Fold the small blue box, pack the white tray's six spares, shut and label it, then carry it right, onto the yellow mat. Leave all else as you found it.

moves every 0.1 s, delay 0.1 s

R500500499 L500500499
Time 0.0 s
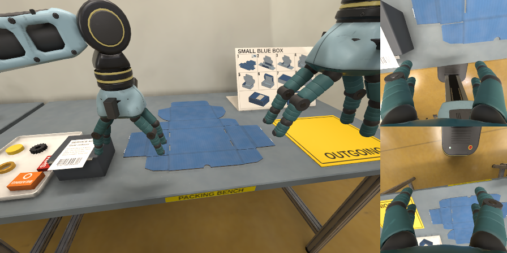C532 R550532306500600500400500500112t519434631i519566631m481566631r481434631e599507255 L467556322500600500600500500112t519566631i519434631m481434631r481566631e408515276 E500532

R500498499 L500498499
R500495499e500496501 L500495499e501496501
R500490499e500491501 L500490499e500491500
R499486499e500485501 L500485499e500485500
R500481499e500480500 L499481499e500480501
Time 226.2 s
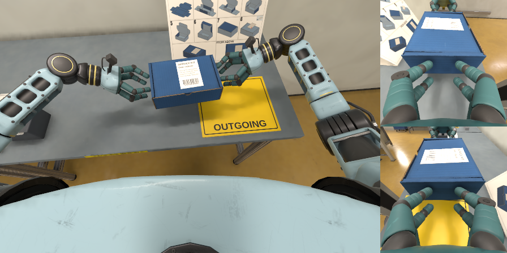C566 R530614353415550485483500598040t518472631i519528631m481528631r481471631e591589285 L460613340585550515517499402040t518529631i519473631m481472631r481528631e384580261 E500566

Li500498501 B500490497
B500490496
B500490497
Lt501500500 B499490497
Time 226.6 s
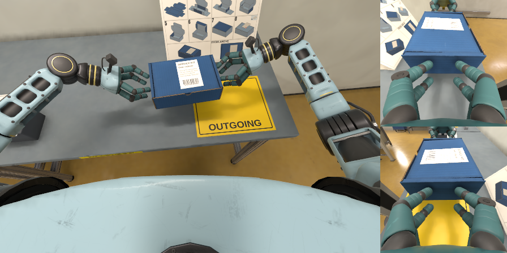C566 R529614353415550485483500598040t518472631i519528631m481528631r481471631e591589285 L460613340585550515517500402040t518529631i519473631m481472631r481528631e384580261 E500566

B499491498
Lt501499500i500497501 B500493498
Ri500496499 Li500497502 B500494498
B500495498
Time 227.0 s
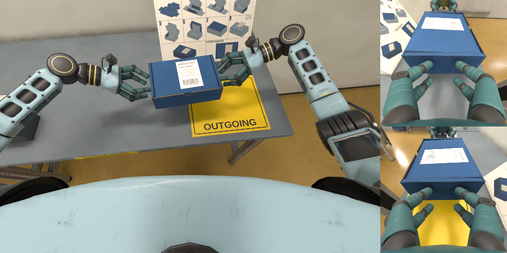C566 R529614353415550485483500599040t518472631i519528631m481528631r481471631e591589285 L460613340585550515518500402040t518529631i519473631m481472631r481528631e384580261 E500566

B500496499
hold
Ri500497500
Rt501502500 B500499499
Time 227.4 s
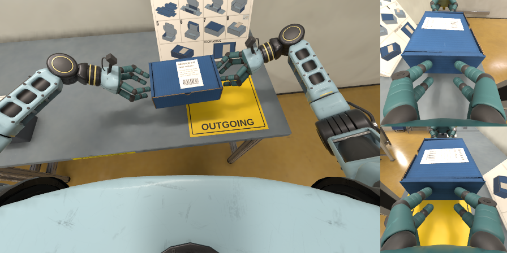C566 R529614353415550485483500598040t519471631i519528630m481528631r481471631e591589285 L460613340585550515518500402040t518527631i519471632m481472631r481528631e384580261 E500566

B500497499
Ri500497501 Lt501501501i500499500 B500495499
Rt501503501 B500494498
B500492498
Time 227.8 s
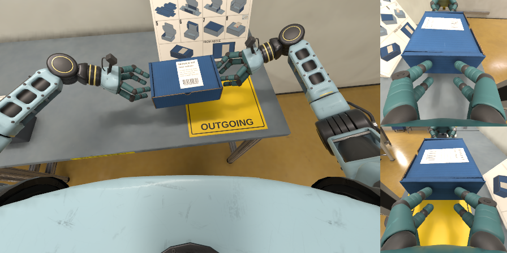C566 R530614353415550485483500598040t519471631i519528631m481528631r481471631e592589285 L460614340585550515518500402040t518527631i519471632m481472631r481528631e384580261 E500566

B500491498
Lt501502501 B500491497
B499490497
B499490497
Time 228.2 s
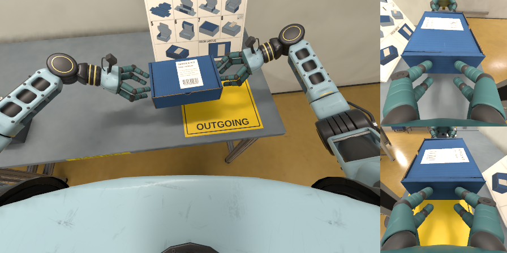C566 R530614353415550485482500598040t519473632i519529631m481528631r481471631e591589285 L460613340585550515518499402040t518527631i519471631m481472631r481528631e384580261 E500566

Rt501501500 B500490497
Ri500495500 Li500499501 B500490497
B500491497
Li500499501 B500492497
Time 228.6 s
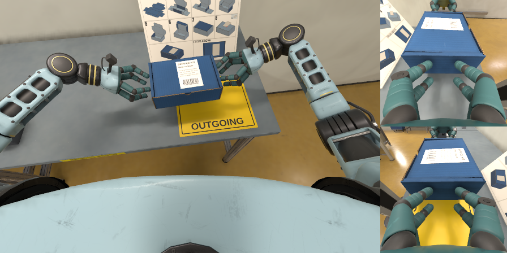C566 R530614353415550485482500598040t519473631i519529631m481528631r481471631e591589286 L460613340585550515517499402040t518528631i519472631m481472631r481528631e384580261 E500566

B500493498
Lt502502500 B500494499
Rt500501499 B500495499
Ri500495499
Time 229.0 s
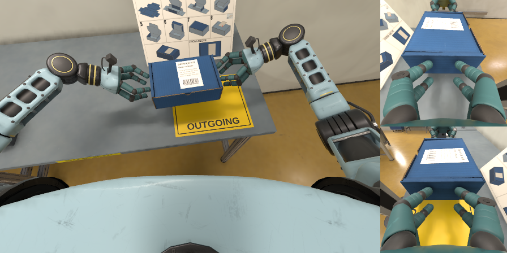C566 R530614353415550485482500598040t519472631i519528631m481528631r481471631e591589285 L460613340585550515518499402040t519528631i519472631m481472631r481528631e384580261 E500566

B500499499
Lt501500501 B500499499
Rt501500500 Li500497501 B500498499
Rt500504500i500491499m500492499r500508499 Lt501499501 B500496499
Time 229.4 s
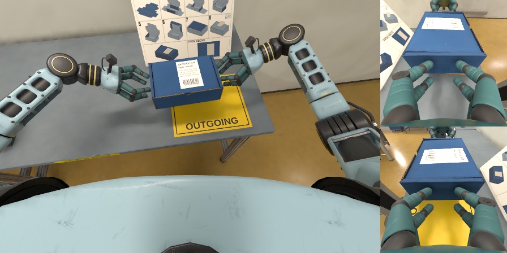C566 R530614353415550485483500599040t518471630i519528631m481528631r481471631e591589285 L460614340585550515518500402040t519530631i519473631m481472631r481528631e384580261 E500566

Rt500509499i500485497m500485497r500515497 Lt501499500i500496501 B500495499
Rt500513497i500479494m500481494r500519494 B499493498
Rt501510498i500485496m500490497r500511497 B499492498
Rt500502500i500496499m500501500r500499500 Lt501498500 B500491498
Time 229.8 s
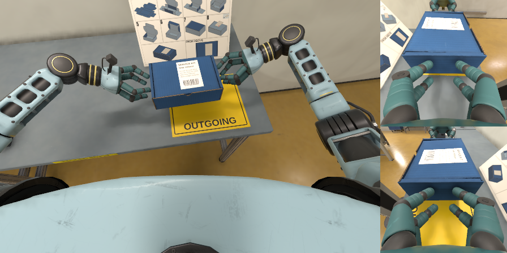C566 R529614353415550485483500599026t518478629i519520629m481516628r481484628e591589285 L460614340585550514517500401042t519530631i519472631m481472631r481528631e384580261 E500566

Rt501495502i500505502m500508502r500492502 Lt501498500 B500491497
Rt501493503i500508503m500509503r500491503 B500490497
Ri500510503m500508502r500492502 B500490497
R495499497t500492503i500511504m500506502r500494502 Lt501499501i500501500 B500490497
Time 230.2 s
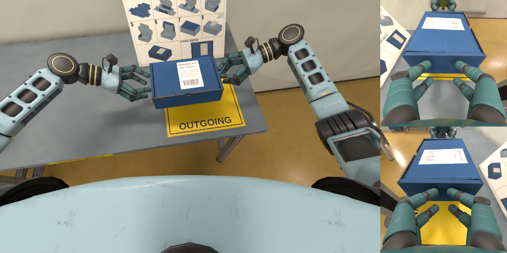C566 R529614352415550485482500598015t518483628i519514627m481518629r481482629e591589285 L461614340585550515517500401043t519528631i519470632m481472631r481528631e384580261 E500566

Rt500492503m500504501 B500490497
Ri500510504m500503501r500497501 Li500502499 B500491497
Rt501492502i500510503 Lt501498500 B499492497
Rt501492502i500510503m500502500r500498500 Li500502499 B499493498
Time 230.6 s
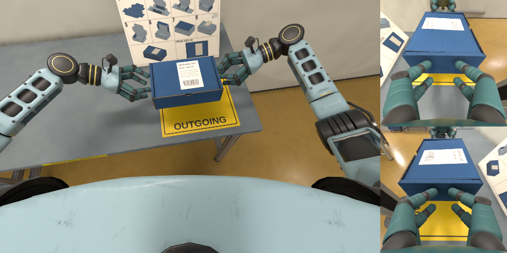C566 R529614353415550485482500598018t518481629i519516628m481524630r481476631e591589285 L460614340585550514517500401042t519529631i519470631m481472631r481528631e384580261 E500566

Rm500502500r500498500 B500495499
Li500503500 B500496499
hold
Ri500509502 Li500503500 B500498499
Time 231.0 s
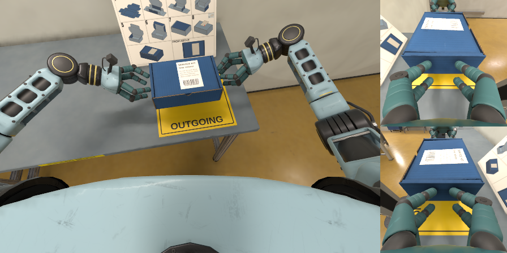C566 R529614353415550485482500598022t518480629i519518628m481526631r481474631e591589285 L460614340585550514517500401042t518528631i519470631m481472631r481528631e384580261 E500566

B500492497
Rt500493502 Li500504500 B500484495
B500483495
hold
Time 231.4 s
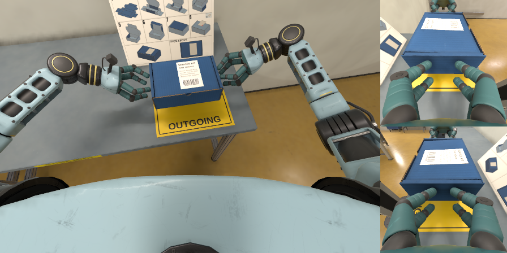C566 R530613352415551485482500598024t518480629i519519628m481526631r481474631e593589285 L461614340585550514517499401041t518528631i519471631m481472631r481528631e386580261 E500566

Li500504500
hold
hold
Li500504501
